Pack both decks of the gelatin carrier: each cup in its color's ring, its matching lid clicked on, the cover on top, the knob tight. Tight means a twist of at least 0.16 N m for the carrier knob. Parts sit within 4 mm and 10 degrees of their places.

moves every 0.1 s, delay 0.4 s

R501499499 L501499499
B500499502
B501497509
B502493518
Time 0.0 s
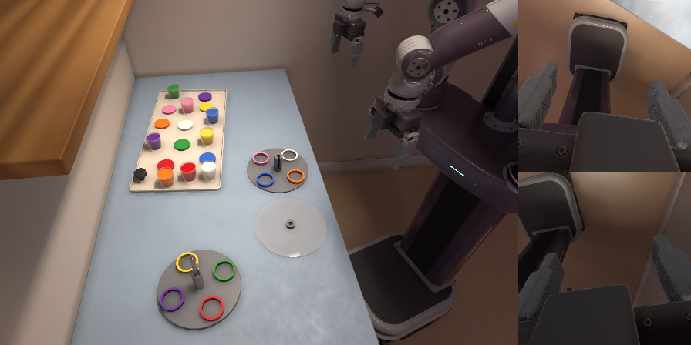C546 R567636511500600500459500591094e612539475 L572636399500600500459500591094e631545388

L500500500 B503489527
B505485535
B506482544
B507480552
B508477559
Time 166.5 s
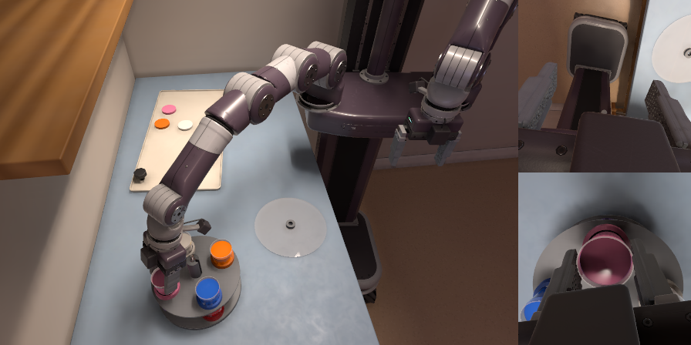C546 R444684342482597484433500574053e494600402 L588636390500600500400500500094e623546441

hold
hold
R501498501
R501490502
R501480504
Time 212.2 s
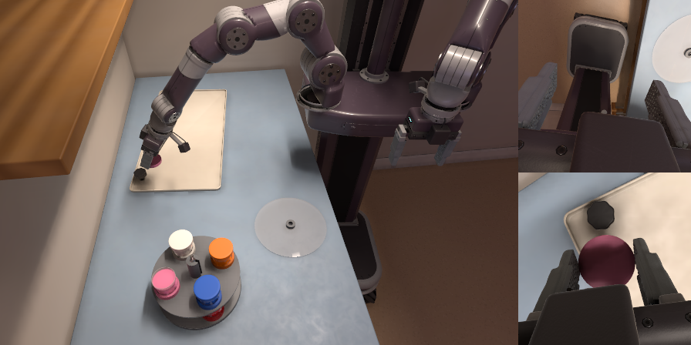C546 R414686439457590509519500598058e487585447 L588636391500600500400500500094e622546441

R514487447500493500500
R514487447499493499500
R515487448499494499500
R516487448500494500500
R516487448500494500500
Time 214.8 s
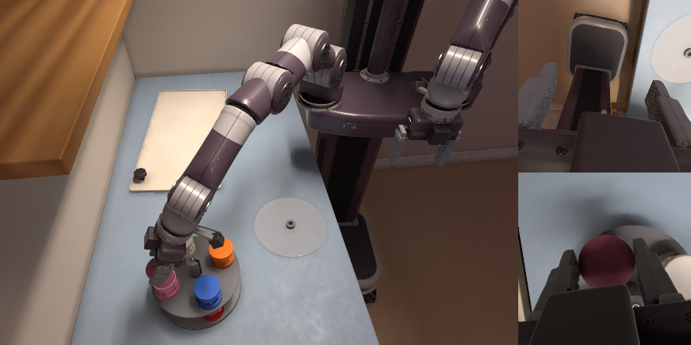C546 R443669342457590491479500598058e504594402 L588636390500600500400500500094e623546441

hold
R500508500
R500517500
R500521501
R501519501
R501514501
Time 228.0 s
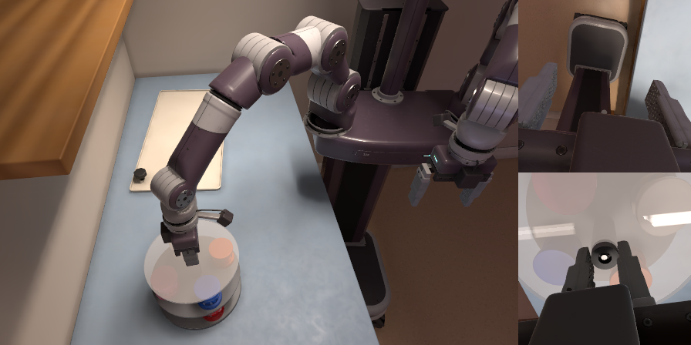C546 R461676353500600500479500598028e501576391 L590636361500600500400500501094e625546412

R501498501
hold
hold
hold
R501499501500500500529
hold
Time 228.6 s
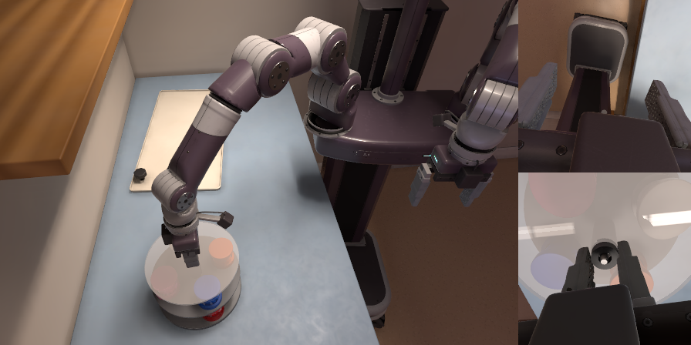C546 R461676353500600500479500598028e501577391 L590636361500600500400500501094e625546412

hold
hold
R501495501
R500487501
R496481506
R488479520500500501500
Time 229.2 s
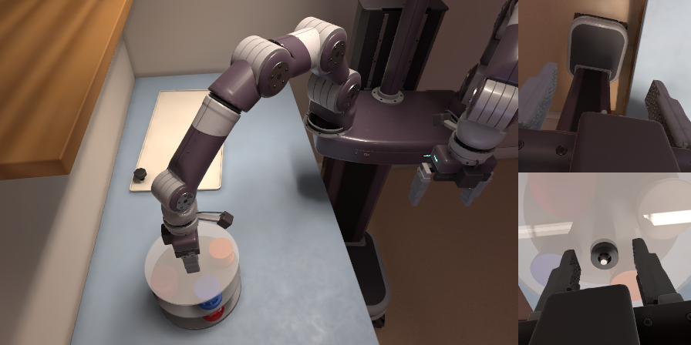C546 R461676353500600500479500598057e500577391 L590636361500600500400500501094e625546412

R480484534500500501505
R475495544500501501500
R472506548500502502496
R470511549
R470512549500501502500
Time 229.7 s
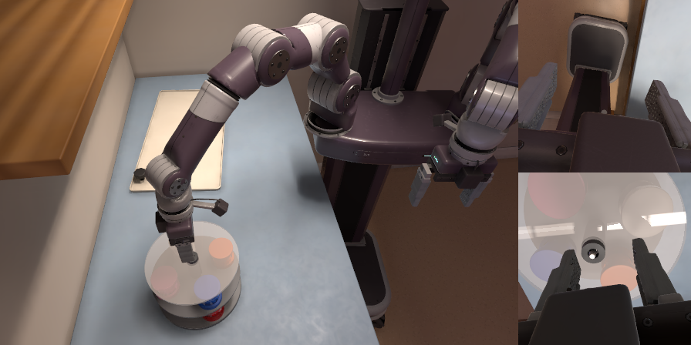C546 R455669360499600499479500598062e500571397 L591636361500600500400500501094e625546412

R470512549500501502500
R470511549500502502500
R470511549500502503500
R470512549
R471511550501501502500
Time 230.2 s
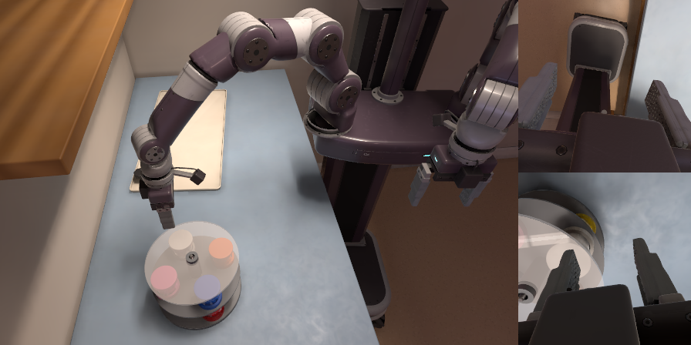C546 R438674387497600498482501598058e491573409 L590636361500600500400500501094e625546412

R471510549501501503500
R471511548500501503500
R471513548500502503500
R470513548
R470514548501501503500
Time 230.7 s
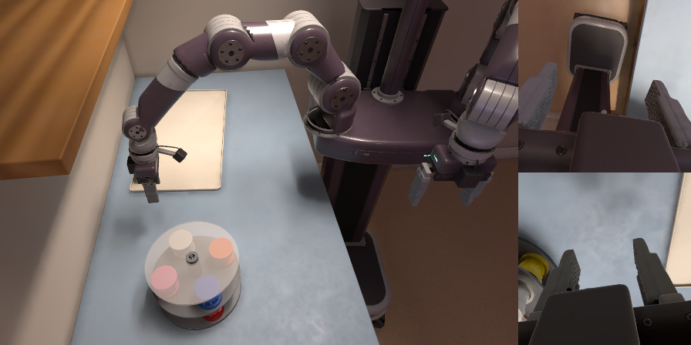C546 R422680413493600498484501599058e482580422 L590636362500600500400500501094e625546412

R471515548500501503500
R473516546500502503500
R476517541
R481517532501501502500
R488516520
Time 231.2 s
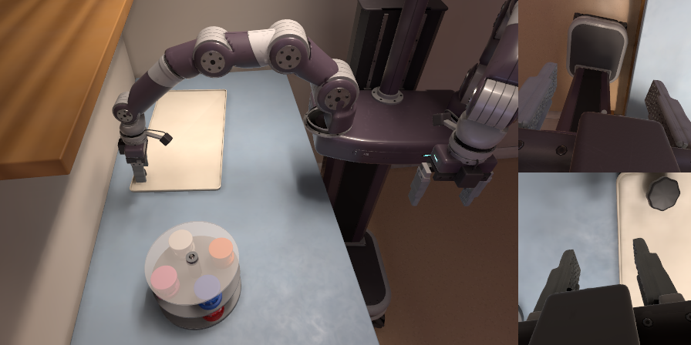C546 R408687435491600498486501599058e473594435 L590636362500600500400500501094e625546412

R494512511
R498506504500500502500
hold
R501499500
hold
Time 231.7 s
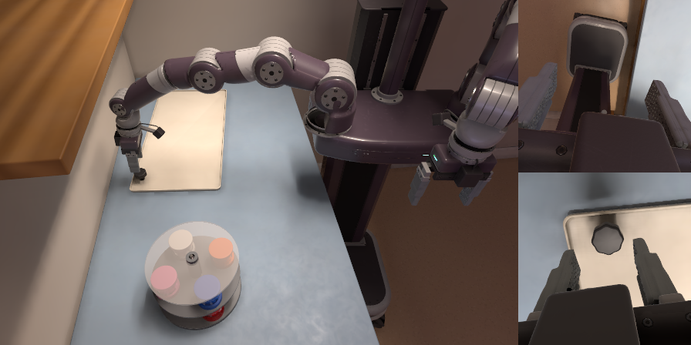C546 R399696449489599498488500599058e468609443 L590636362500600500400500501094e625546412

hold
hold
R501499499
R501499499
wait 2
R503510500
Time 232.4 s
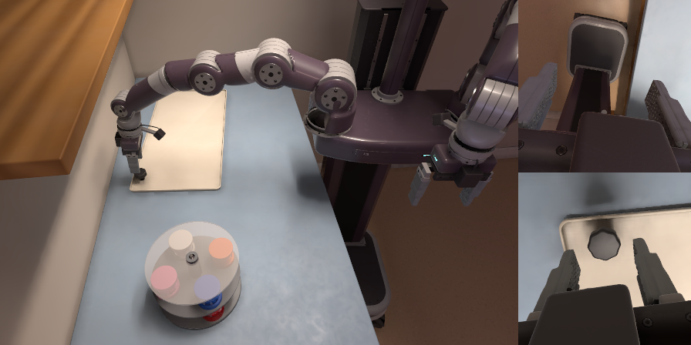C546 R399696450488599498488500599058e469609443 L590636362500600500400500501094e625546412

R504521500
R503526500e496518500
R501523500
R501515500
R501507499
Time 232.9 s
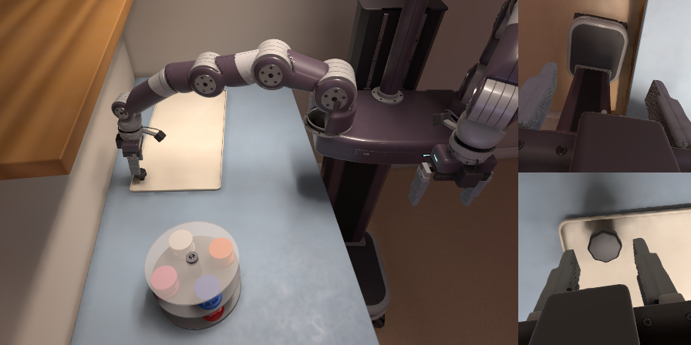C546 R400701450488599498488500599058e468613443 L591636362500600500400500501094e625546412

hold
hold
R501499500
R501499500500500500465
hold
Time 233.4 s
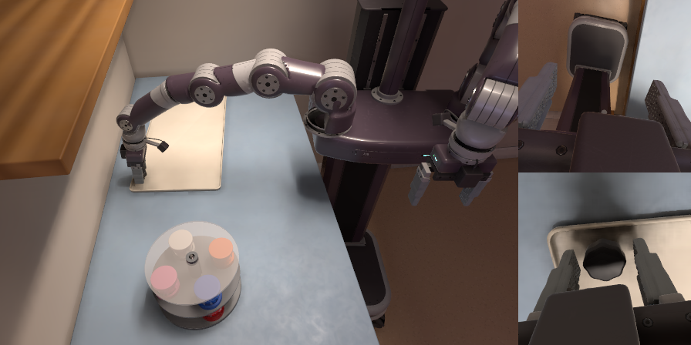C546 R400708449488599498488500599058e468618443 L590636362500600500400500501094e625546412

hold
hold
hold
hold
hold
hold
